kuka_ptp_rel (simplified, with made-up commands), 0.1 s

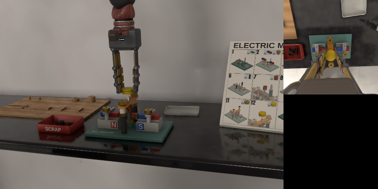R joints 50 27 32 78 0 43 -34, 440 -484 154, 0 0 -100, -27 -96 0, 38. Torso joints 397. Camera -516 -565 376, 97 4 -26, 3 -100 -5

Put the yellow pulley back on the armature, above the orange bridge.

PTP_REL {A1 0.01, A2 0.20, A3 0.05, A4 -0.11, A5 0.00, A6 -0.14, A7 -0.01}
GRIP(33.4)
